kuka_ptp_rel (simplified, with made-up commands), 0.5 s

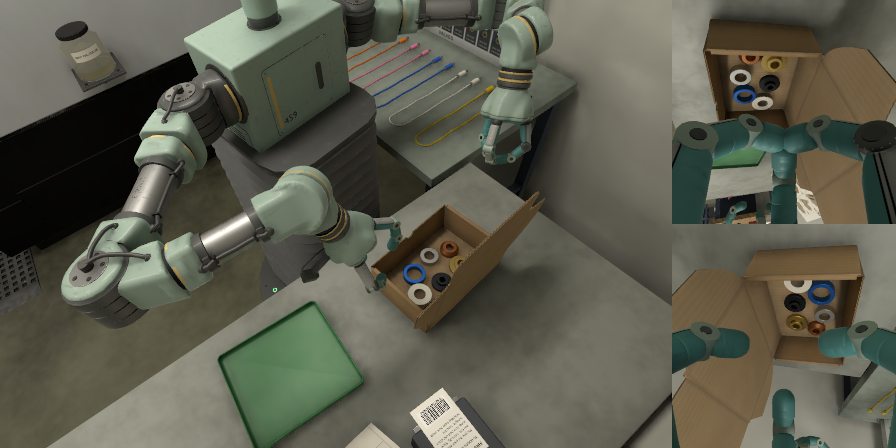R joints 93 52 -84 126 -116 83 91, 452 -142 234, 25 38 -89, -78 62 5, 53, tips 0 -35 135, 30 17 136, -30 17 135. L joints 76 56 -62 120 -118 95 69, 468 185 238, 22 -41 -88, 83 56 -6, 0, tips 0 7 132, 6 -3 133, -5 -3 133. Torso joints 359. Base. Camera 719 -405 869, -49 34 -80, 68 72 -12

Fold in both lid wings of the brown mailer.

R: PTP_REL {A1 -0.38, A2 1.13, A3 0.66, A4 0.38, A5 0.16, A6 -0.63, A7 0.56}
R: GRIP(53.6)
L: PTP_REL {A1 0.15, A2 -0.09, A3 0.05, A4 0.27, A5 -0.37, A6 0.17, A7 0.60}
